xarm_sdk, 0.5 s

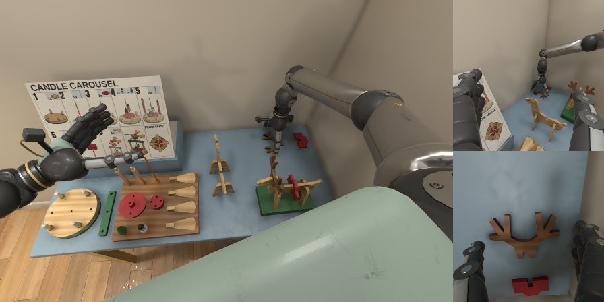R 567 -433 44, 1 0 -100, 96 -29 1, 126, tips 0 -76 145, 23 74 147, 0 74 147, -23 74 147. L 476 96 414, 36 -93 -7, -93 -36 -5, 126, tips 0 76 145, 23 -74 147, 0 -74 147, -23 -74 147. Base. Camera 120 -27 778, 51 -20 -83, -37 -93 0
right.set_servo_cartesian([567.3, -433.2, 43.8, 179.6, -0.2, 73.4])
right.set_gripper_position(850)
right.move_thumb(0.0, -76.0, 145.0)
right.move_index(23.0, 73.9, 146.5)
right.move_middle(0.0, 73.9, 146.6)
right.move_ring(-23.0, 73.8, 146.7)
left.set_servo_cartesian([476.4, 95.8, 414.1, -145.1, -85.0, -103.8])
left.set_gripper_position(850)
left.move_thumb(0.0, 75.7, 144.9)
left.move_index(23.0, -74.1, 146.5)
left.move_middle(0.0, -74.1, 146.5)
left.move_ring(-23.0, -74.1, 146.5)
base.move(0.0, 0.0, 0.0)

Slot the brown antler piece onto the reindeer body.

right.set_servo_cartesian([559.6, -432.1, 18.6, 179.7, 0.3, 72.9])
right.move_thumb(0.0, -75.8, 145.1)
right.move_index(23.0, 73.5, 146.5)
right.move_middle(0.0, 73.7, 146.8)
right.move_ring(-23.0, 73.7, 146.8)
left.set_servo_cartesian([476.5, 95.9, 413.9, -145.0, -85.1, -103.9])
base.move(0.0, -0.1, 0.0)
